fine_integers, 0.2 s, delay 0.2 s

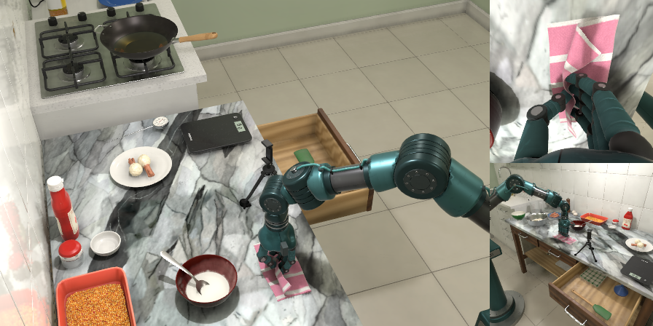R 587 -400 832, 1 0 -100, -100 0 -1, 0, tips 0 -9 145, 35 -3 145, 12 3 148, -12 5 148, -35 -3 146. Camera 942 623 2106, -20 -73 -65, -96 29 -3
58692,-39975,83210,-22165,22226,-122,0,0,-903,14487,3455,-306,14507,1152,336,14793,-1151,457,14760,-3455,-297,14596

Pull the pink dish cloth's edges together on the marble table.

58692,-39976,83212,-22166,22226,-121,0,0,-119,14177,3454,-278,14492,1151,-299,14506,-1152,-145,14494,-3454,-310,14596
